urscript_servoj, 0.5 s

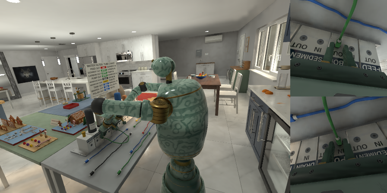R joints 104 4 -125 79 -129 63 -105, 604 -22 78, 50 -2 -87, 3 100 0, 24. L joints 109 20 -130 92 -132 56 -104, 603 127 82, 50 1 -87, -3 100 0, 24. Torso joints 309. Base. Camera -157 841 654, 42 -86 -27, -90 -42 -8
servoj([1.8234, 0.0705, -2.1743, 1.3831, -2.2449, 1.0959, -1.8389]) # right
rq_move(199) # right
servoj([1.9060, 0.3458, -2.2664, 1.6024, -2.2977, 0.9717, -1.8117]) # left
rq_move(199) # left
set_torso([0.309])
set_base([0.000, 0.000, 0.0000])

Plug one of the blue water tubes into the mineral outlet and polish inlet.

servoj([1.9520, 0.1081, -2.1703, 1.5135, -2.2174, 1.3107, -1.6460]) # right
servoj([2.0322, 0.4412, -2.2685, 1.7651, -2.3266, 1.1487, -1.6246]) # left
